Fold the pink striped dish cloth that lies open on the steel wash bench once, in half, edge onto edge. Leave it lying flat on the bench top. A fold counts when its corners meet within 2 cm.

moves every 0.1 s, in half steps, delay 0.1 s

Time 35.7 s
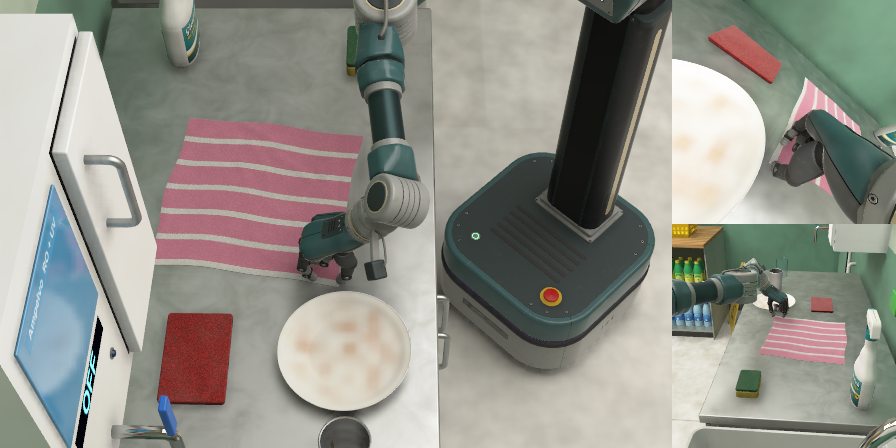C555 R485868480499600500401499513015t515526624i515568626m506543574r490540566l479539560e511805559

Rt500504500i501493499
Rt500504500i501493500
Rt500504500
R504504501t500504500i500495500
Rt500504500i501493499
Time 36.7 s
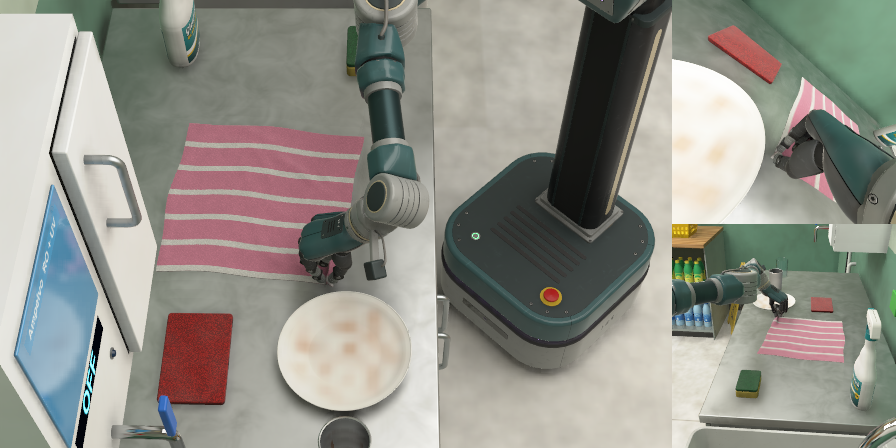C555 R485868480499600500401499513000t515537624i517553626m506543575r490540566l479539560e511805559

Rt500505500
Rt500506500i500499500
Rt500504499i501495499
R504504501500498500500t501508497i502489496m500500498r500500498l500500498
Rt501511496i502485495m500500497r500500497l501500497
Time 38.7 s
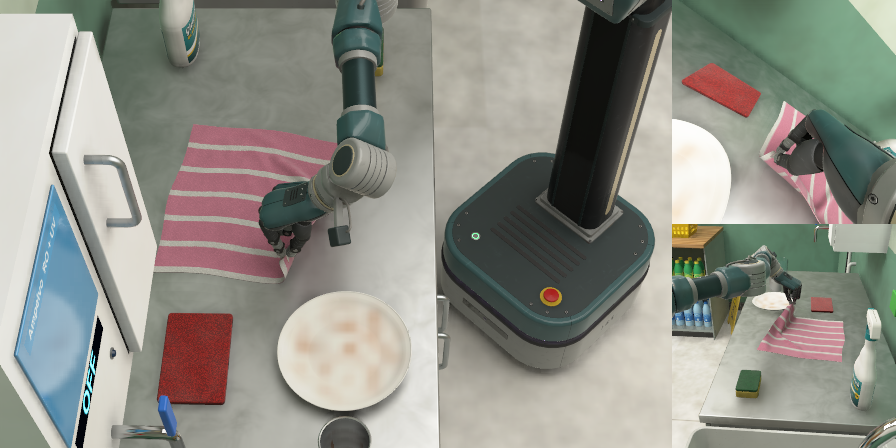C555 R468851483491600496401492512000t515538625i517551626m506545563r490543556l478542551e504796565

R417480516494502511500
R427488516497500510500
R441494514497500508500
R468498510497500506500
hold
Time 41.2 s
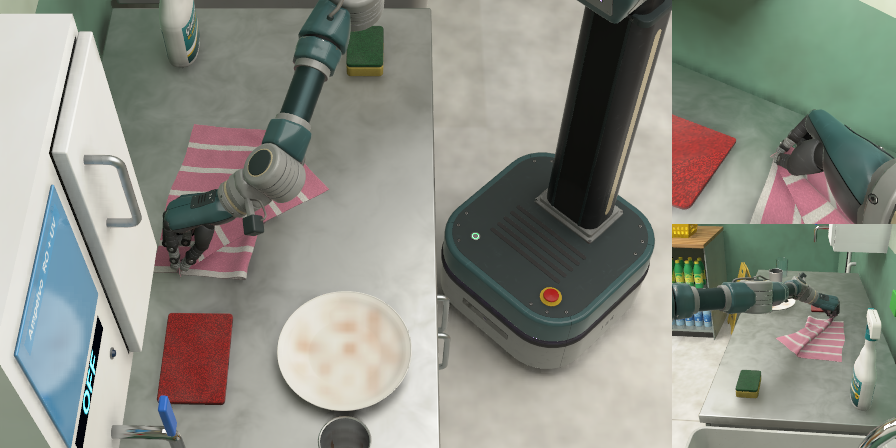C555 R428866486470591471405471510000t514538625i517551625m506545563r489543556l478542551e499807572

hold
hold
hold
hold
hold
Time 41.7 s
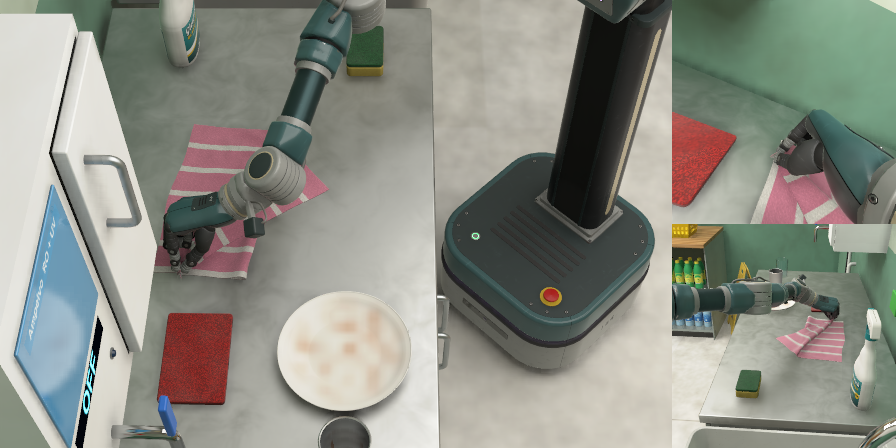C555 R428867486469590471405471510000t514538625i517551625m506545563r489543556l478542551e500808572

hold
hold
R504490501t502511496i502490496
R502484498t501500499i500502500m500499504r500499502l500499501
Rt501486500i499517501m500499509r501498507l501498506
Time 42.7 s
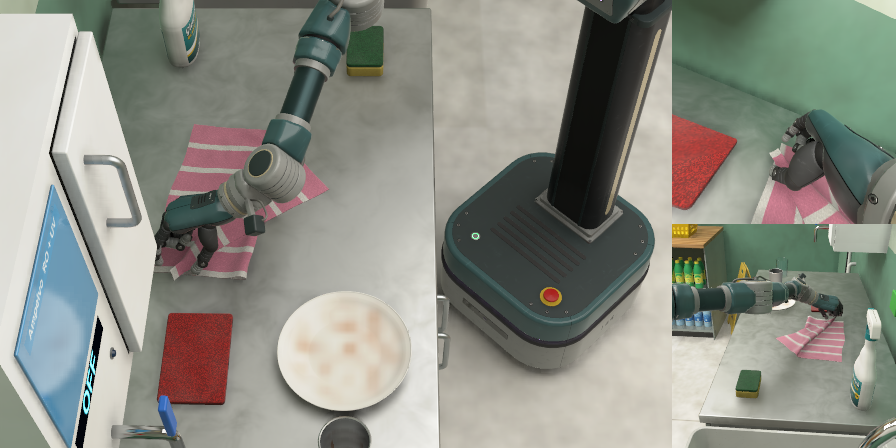C555 R427865486468590469405470508027t515518624i515576625m506543573r490541563l478540557e499808573

R469498508492484511500r500500502
R464496509492484511500r500500502l500500502
R458498508492484513500
R456498508492486513500r500499501l501500501
R467500507495488509500
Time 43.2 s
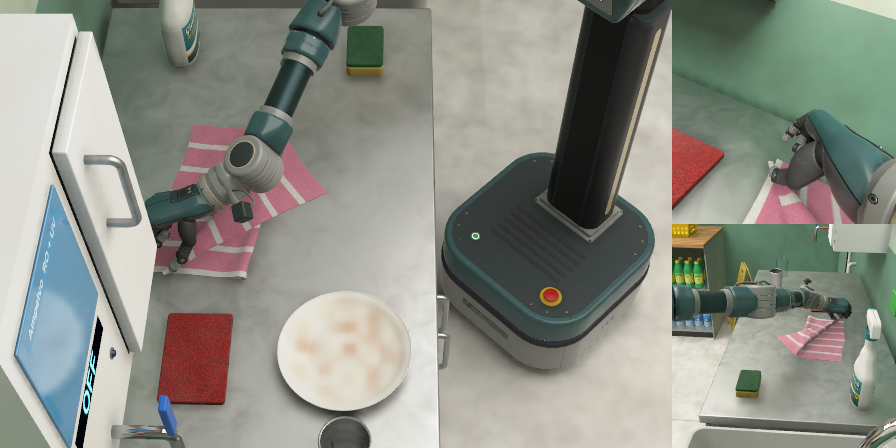C555 R417865487465584460408461498028t515517624i515576625m506543574r490541565l478540559e496809577

R481498505495492505500
R495502503
R502506502
hold
hold
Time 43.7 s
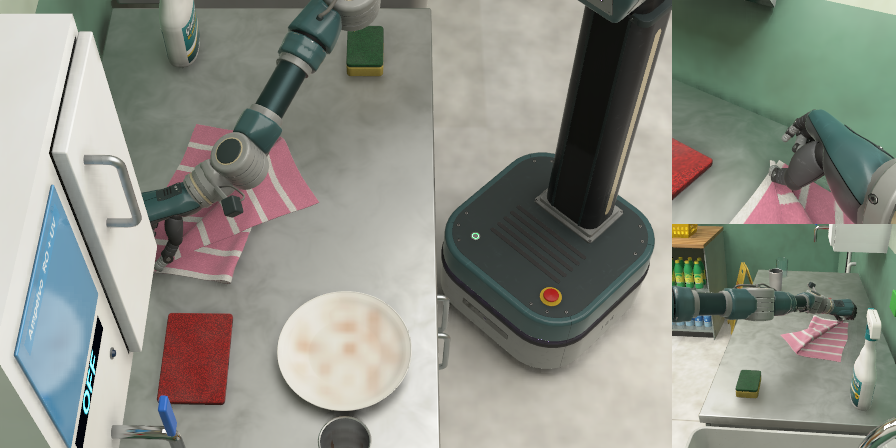C555 R413865487464582456409458495026t516519624i515576625m506543574r490540566l479540559e497812576

hold
Rt499498501
R506500501
R508486501t498497501
R514470504500502500500e482466516
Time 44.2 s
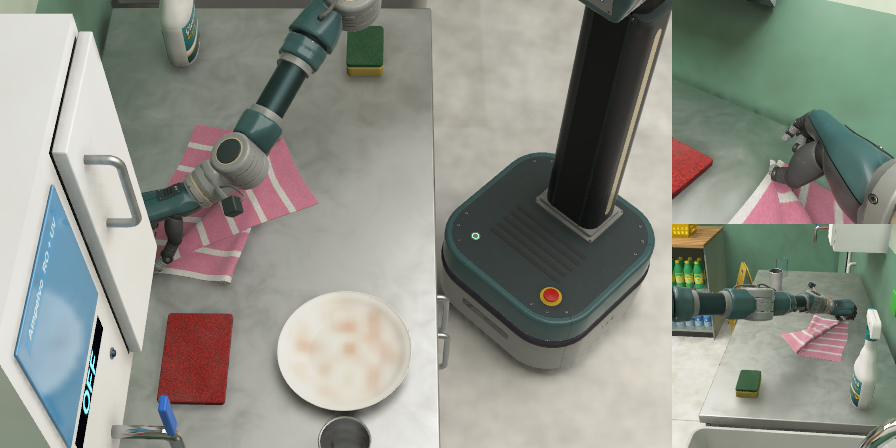C555 R413865487464582456409458495026t516519625i515576625m506543574r490540566l479540559e498812576

R525454512501510496500e473444522
R540444520503518492500t500500499
R553448524504526486500
R559456523505532482500
R563466525505536482500
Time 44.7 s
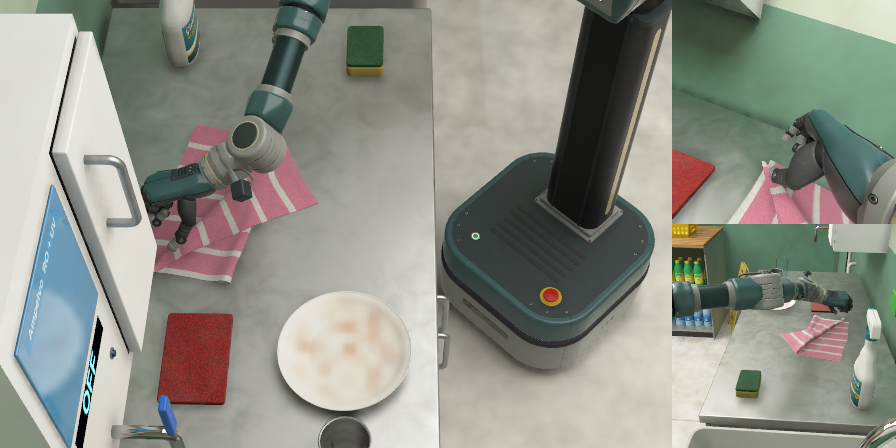C555 R421855491464585461407463507028t514517624i515576625m506543574r490540566l479540559e491800582

R563472527507536483500
R565476528507536481500
R565478528505536480500
R569484528505536480500
R566486530505536480500
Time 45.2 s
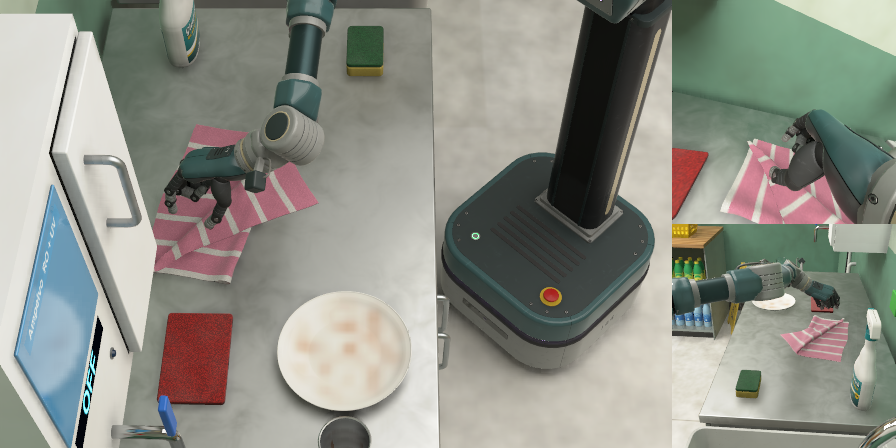C555 R436849498467591475409477535028t514517624i515576625m506543574r490540566l479540559e491792582

R569488528505536480500
R569490528505536480500
R570492530505536480500
R570494532505536480500
R570496532505536480500
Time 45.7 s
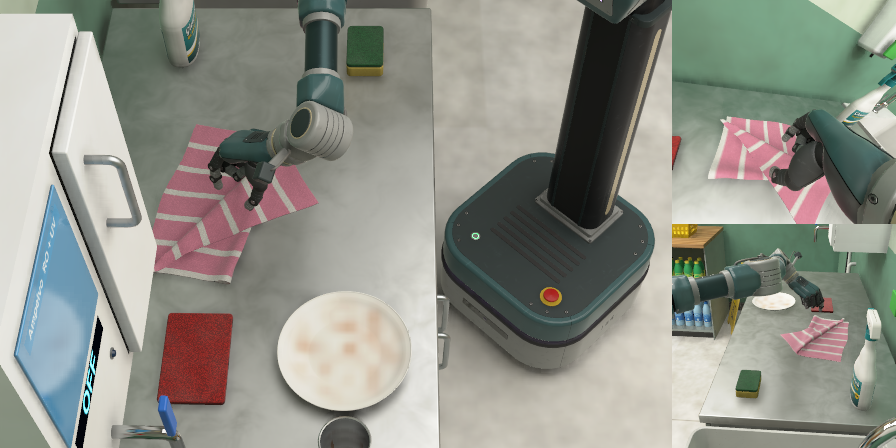C555 R452847506476596487421489560028t514517624i515576625m506543574r490540566l479540559e493790579

R568496530507536481500e511500483
R569498528507534481500
R569502526505536480500
R568508530505536480500
R564506532505536482500
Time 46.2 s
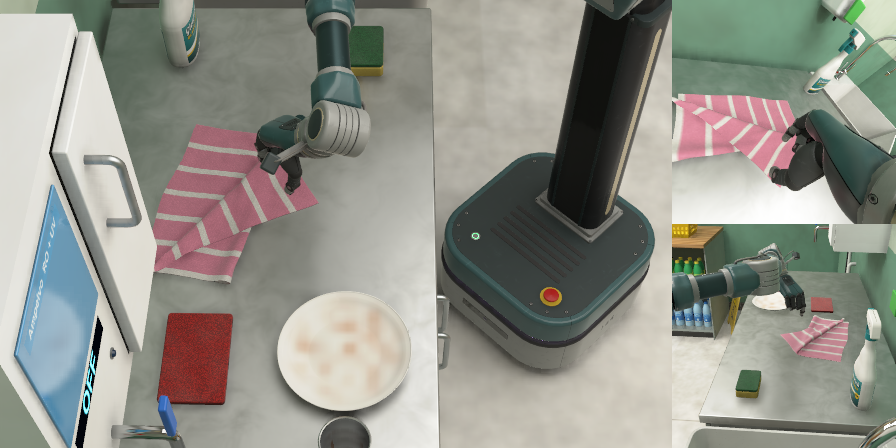C555 R468847514489599496442497581028t514517624i515576625m506543574r490540566l479540559e494790577

R560510529505532482500
R551512522504528484500
R532510513504518488500
R516504504e514454486
hold
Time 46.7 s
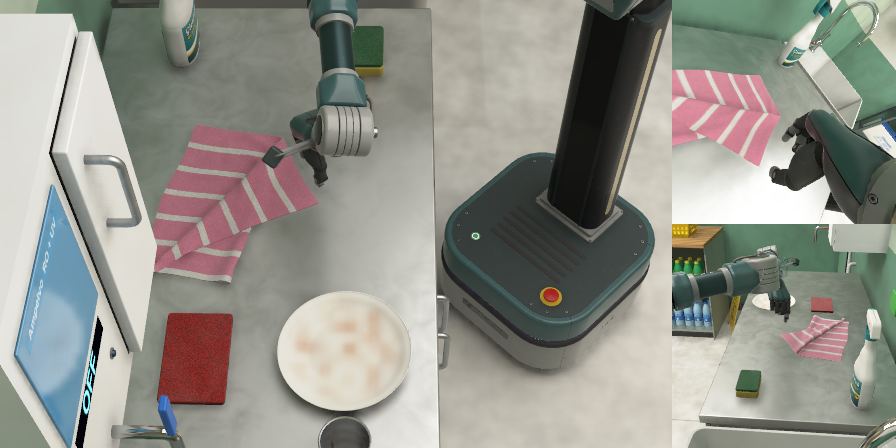C555 R480849520500600500461500592028t514517624i515576625m506543574r490540566l479540559e494789577

hold
hold
hold
hold
hold
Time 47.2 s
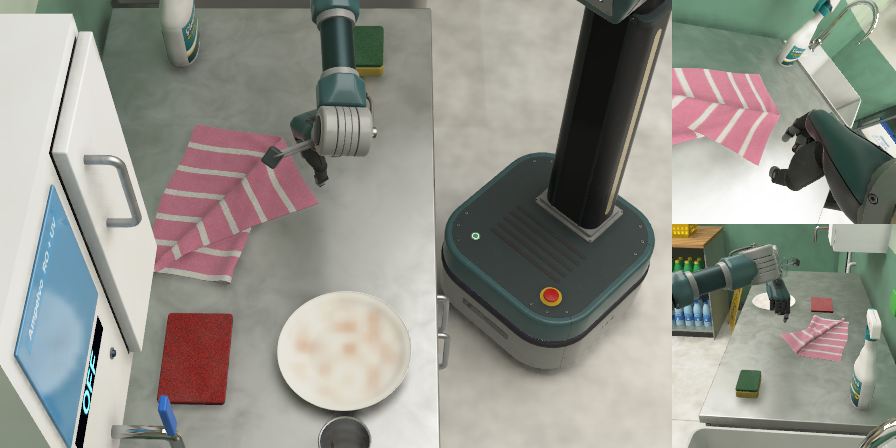C555 R480849520500600500461500592028t514517624i515576625m506543574r490540566l479540559e496783576

R502502498
hold
hold
hold
R496528501500502502500e505506493
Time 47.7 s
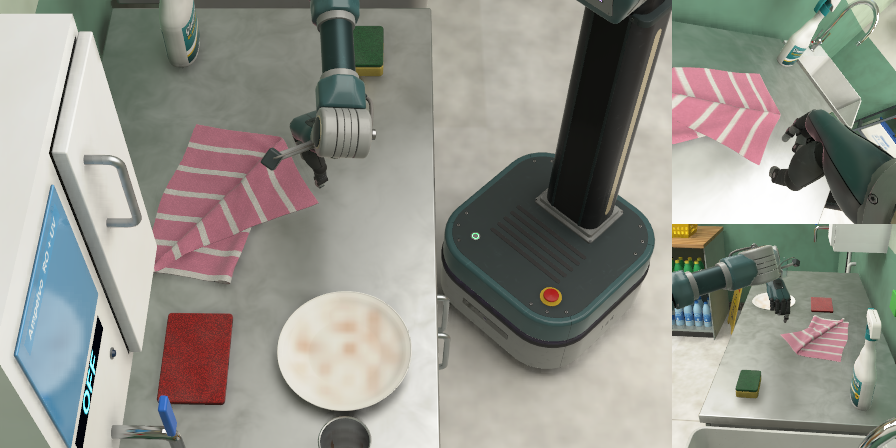C555 R480850519501600501461500592028t514517624i515576625m506543574r490540566l479540559e496784575

R488554500500504502500e510514485
R486568498500504500500
R488558496
R494550499
R498540502
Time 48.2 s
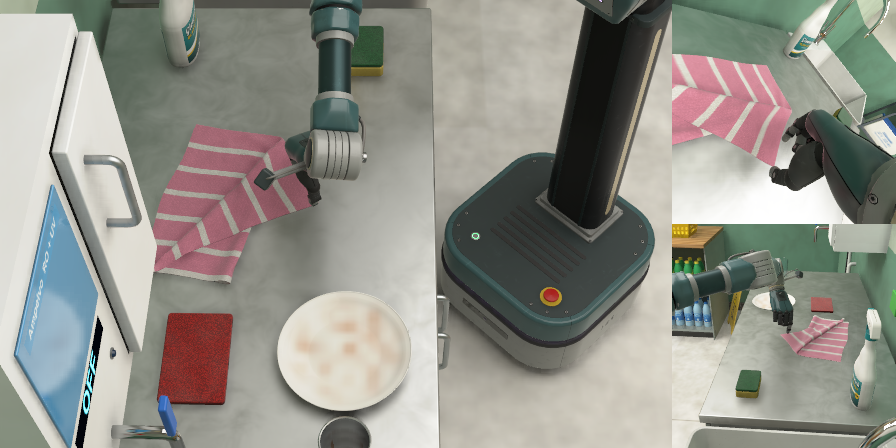C555 R477863519501600501463500593028t514517624i515576625m506543574r490540566l479540559e497788572

R500532500
R500522500
hold
hold
R502504500t500502500i500498500
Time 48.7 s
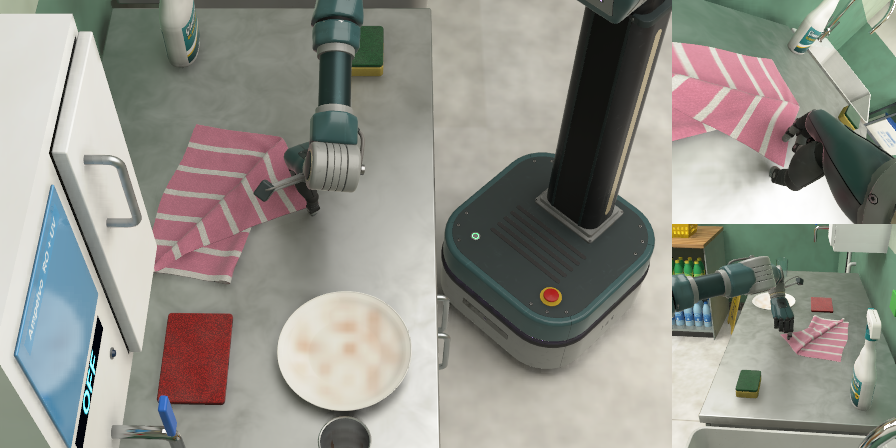C555 R476868519500600501463499593028t514517624i515576625m506543574r490540566l479540559e498792571

Rt500505500i500495500
hold
hold
Rt501503500i501495500
Rt501503500
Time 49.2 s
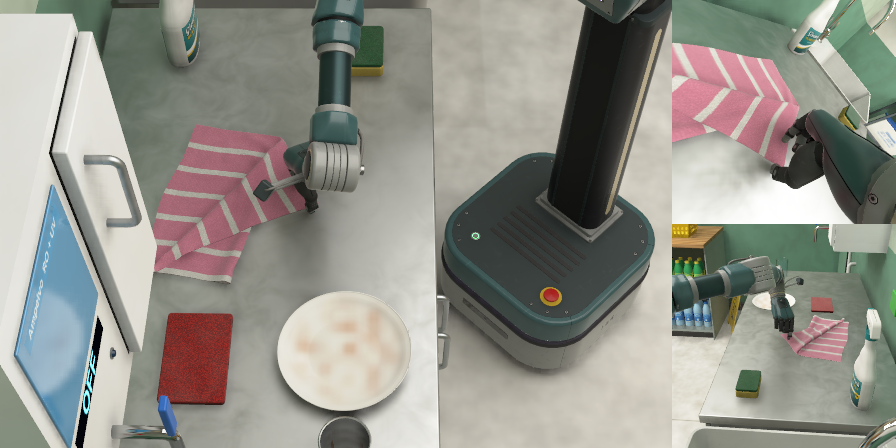C555 R476868519500600501463499593022t515521624i514574625m506543574r490540566l479540559e498793571

R504502501t500503500i500495500
R504502501498502500500t500503500i500495500
Rt500503500i500495500
Rt500503500i500495500
Rt500503500i500494500
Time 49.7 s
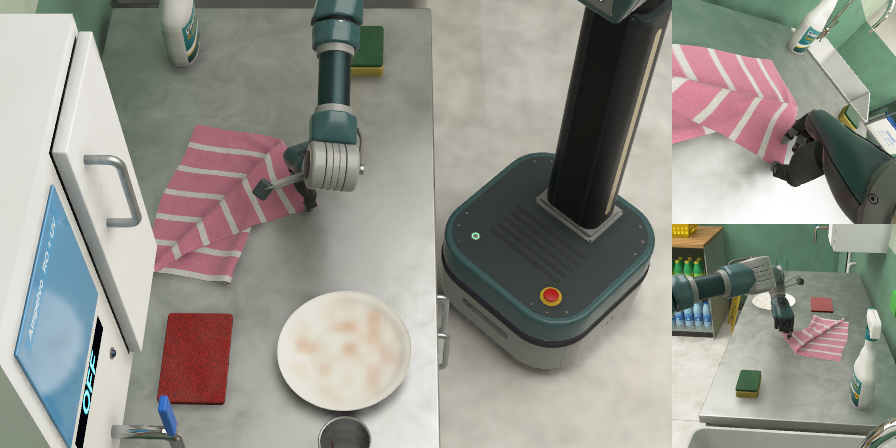C555 R476868519500600501464499593016t515526624i515570626m506543574r490540566l479540559e498792571

Rt500503500i500494500
Rt500503500i501493500
Rt500503500i501493499
Rt500503500i501493499
Rt500503500i501494500
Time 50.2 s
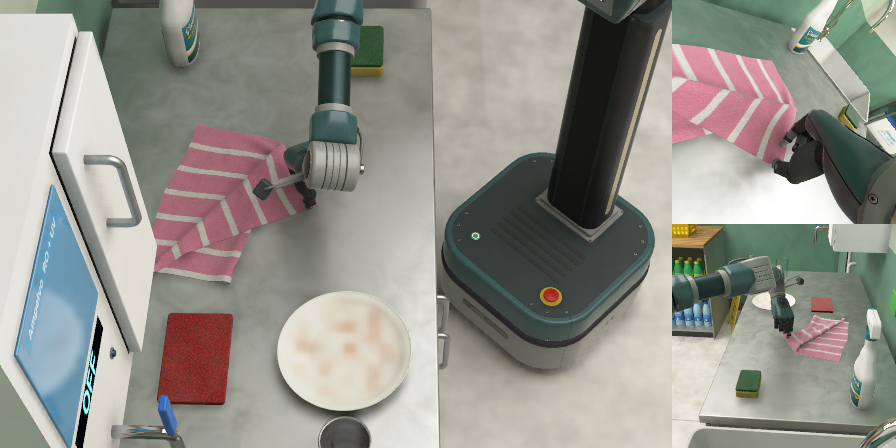C555 R476868519500600500464499593008t515530624i515563625m506543574r490540566l479540559e498792571

Rt499503500
Rt500503500i501495500
R504504499t500504500i501494500
Rt500504500i500494500
Rt500504500i500494499
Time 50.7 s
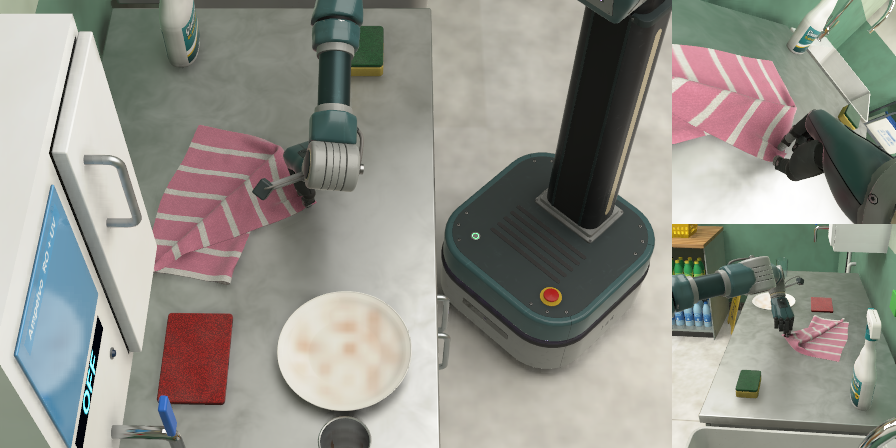C555 R476868519500600500464500593000t515535624i516557626m506543574r490540566l479540559e498792571

Rt500504500i501493498
Rt500504500i501494498
R504502501t500504500i501496499
Rt500505500
Rt500506500
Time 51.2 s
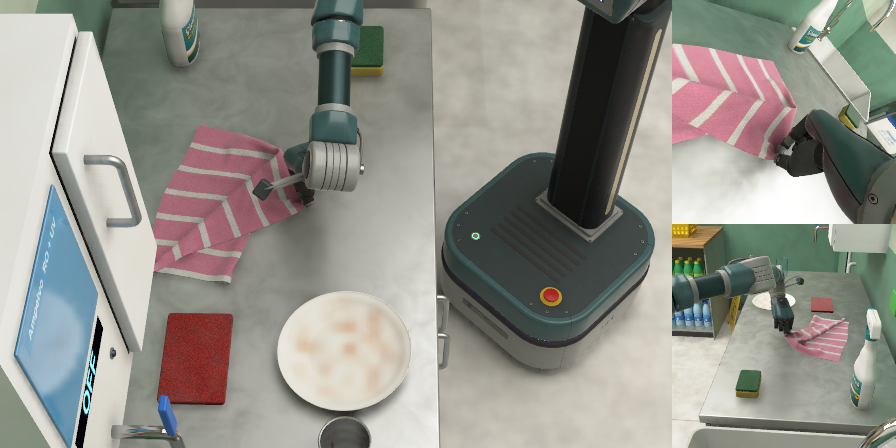C555 R476868519500600500464500593000t515538625i517553626m506543574r490540566l479540559e498792571

Rt500501500i501495499
Ri500495499
Rt500500499
Rt500507498
Rt501512497i501493498m500500498r500500498l500500498
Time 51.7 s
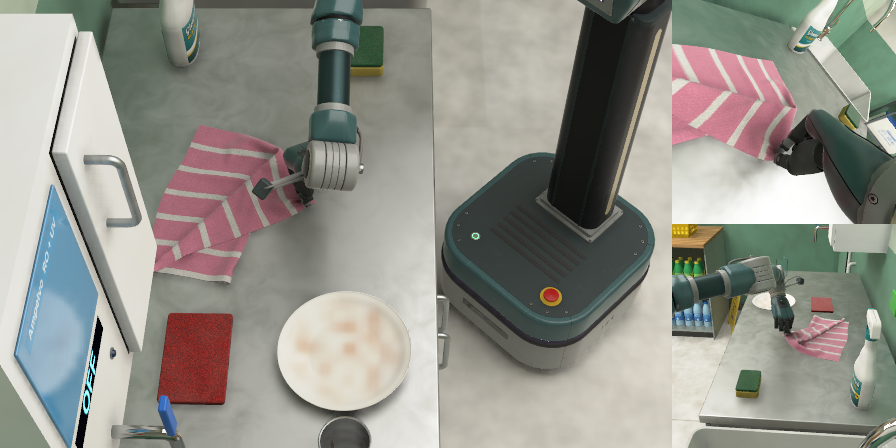C555 R476868519500600500464500593000t515537625i517551625m506544574r490540566l479540559e498792572

Rt501515496i502491497m500500497r500500497
R504496503m500500497l501500497
R499482506i502490496m500500497r500500497
R492466511502494500500m500500497r500500497l501500498
R486452516504488503500i501489496m500500497l500500498
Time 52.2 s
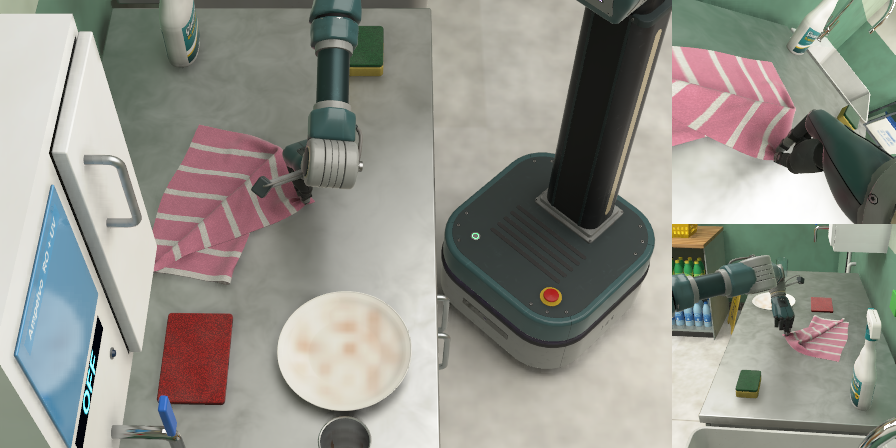C555 R475866520500600500463500593000t515539625i517552626m506544570r490540562l479540556e497792572

R478448525505480505500m500500497r500500497l500500498
R465446535505474505500m500500497l500500498
R453450546507470505500m500500497r500501497l500501498
R448458553507468505500m500500497l500501498
R448470553509468505500r500501498l500501498
